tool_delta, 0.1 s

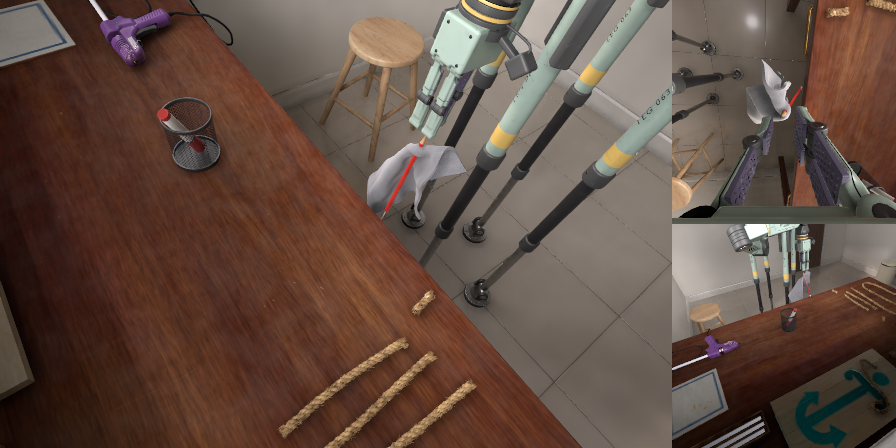R 183 389 444, -11 99 -8, -77 -14 -63, 26. Camera 1312, 8 84 54, 100 -10 0

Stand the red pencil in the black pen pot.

R501490519500500504490
